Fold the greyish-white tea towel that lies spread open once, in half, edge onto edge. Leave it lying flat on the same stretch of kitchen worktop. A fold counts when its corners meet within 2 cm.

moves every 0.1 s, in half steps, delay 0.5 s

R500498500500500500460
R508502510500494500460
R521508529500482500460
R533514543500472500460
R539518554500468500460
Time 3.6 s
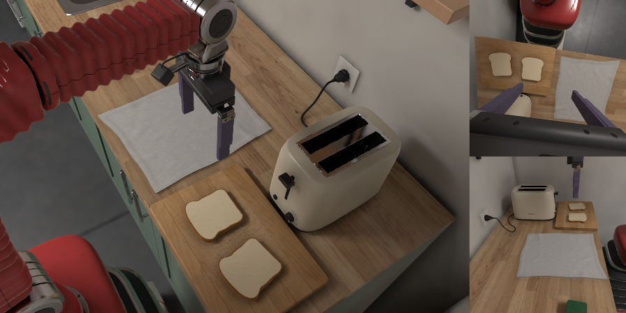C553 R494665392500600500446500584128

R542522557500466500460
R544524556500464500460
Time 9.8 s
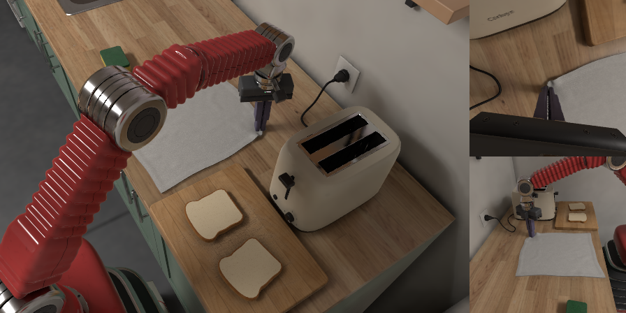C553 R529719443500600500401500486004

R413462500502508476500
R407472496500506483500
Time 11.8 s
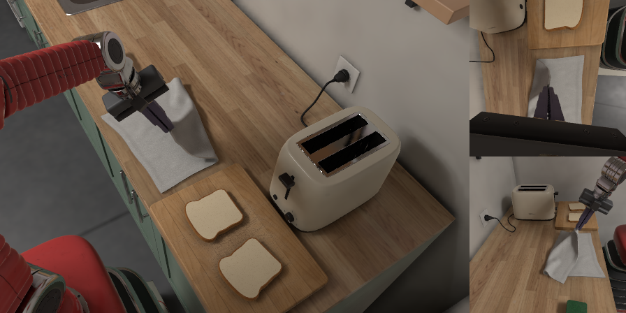C553 R471695420537591518418541461003

R508500452497468503500
R507504449497464503500
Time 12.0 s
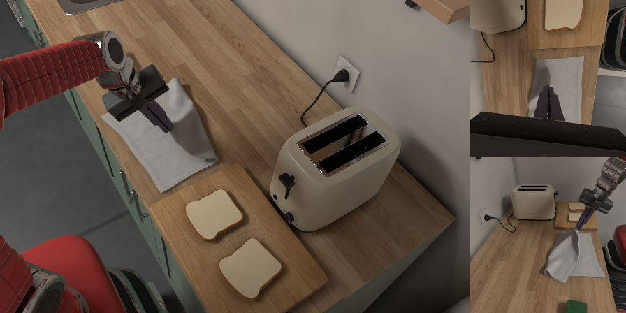C553 R471695420537591517418540461003

R503512450497464503500
R502530452496464501500
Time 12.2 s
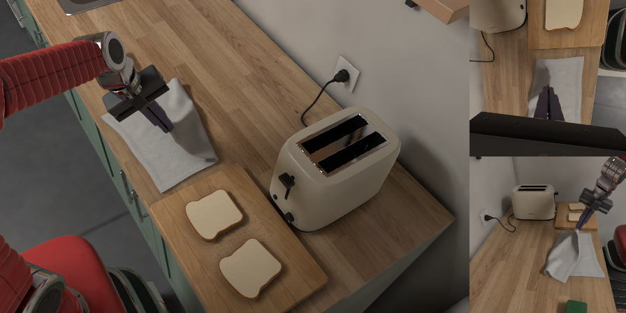C553 R471695419536592518419540458003

R501546455496464501500
R499554462496466501500
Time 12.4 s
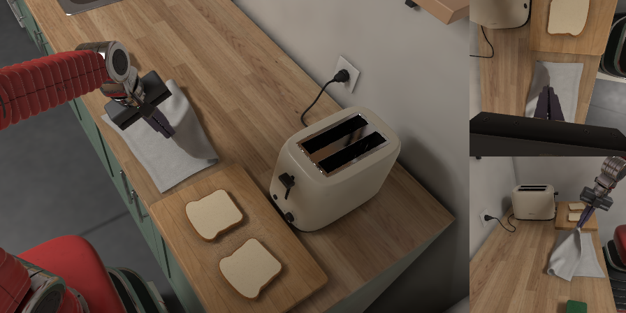C553 R472695415533592521423539450003

R498554471496468501500
R499548481496474501500
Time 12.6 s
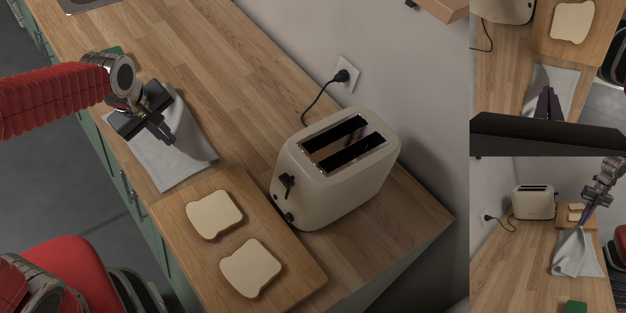C553 R473696409529593525429538440003

R500538487498482501500
R500520494497490499500
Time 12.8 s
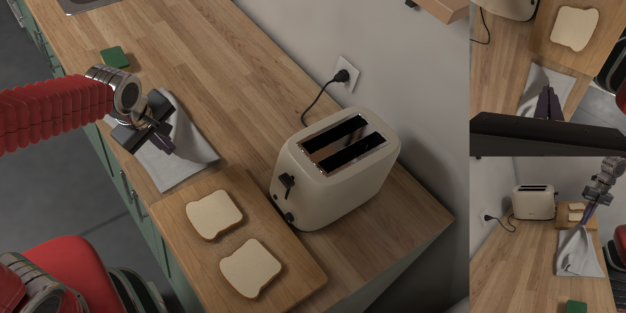C553 R473699404525593527437537431003

hold
R500498500
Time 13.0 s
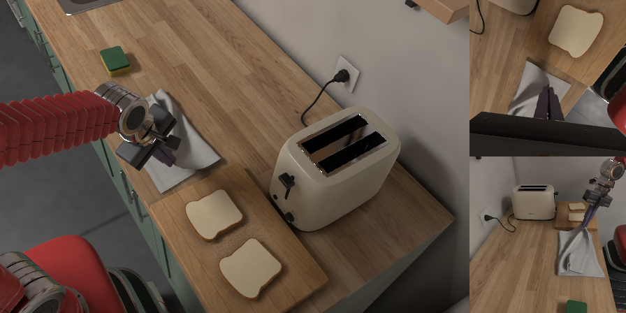C553 R473704400520593529446536424003

hold
hold
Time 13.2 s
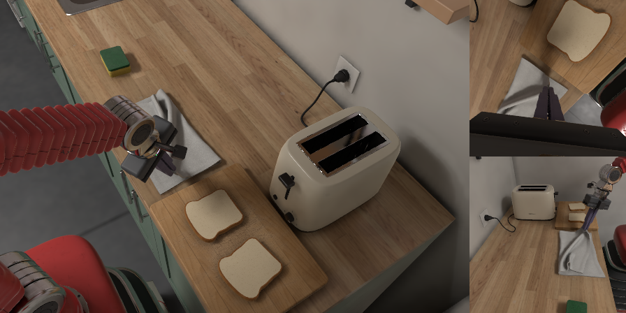C553 R473710398517594530454534418003

hold
R500496500501500502520
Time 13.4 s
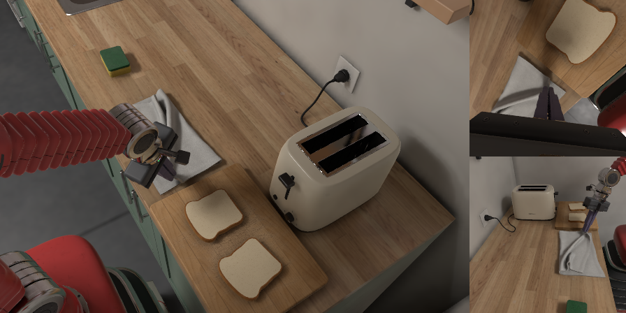C553 R473713397516594530457534417003

hold
hold
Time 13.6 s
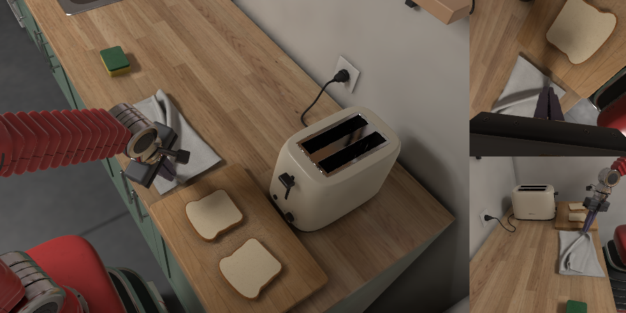C553 R473713397516594530457534416003

hold
hold
hold
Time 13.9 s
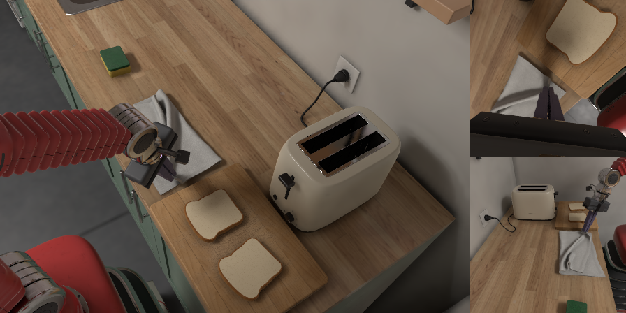C553 R473713397516594530457534416003

hold
R497494499
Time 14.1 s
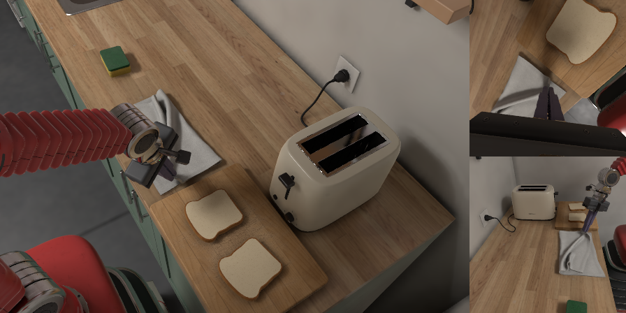C553 R473713397515594530457534416003

R494476496
R489456498500502500500
